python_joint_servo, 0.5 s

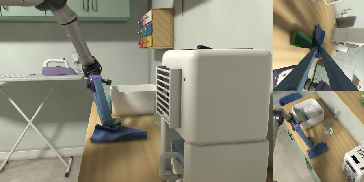R joints 36 75 72 -40 82 -115, 363 -567 51, -83 -18 -53, -51 -12 85, 0. Torso joints 205. Camera -682 -554 357, 98 -13 -16, -14 -99 -1
arm.servo_j([0.634, 1.314, 1.249, -0.696, 1.437, -2.006])
arm.gripper.move(0.000)
torso.move(0.205)

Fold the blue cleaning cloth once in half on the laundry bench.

arm.servo_j([0.632, 1.320, 1.252, -0.697, 1.426, -2.007])
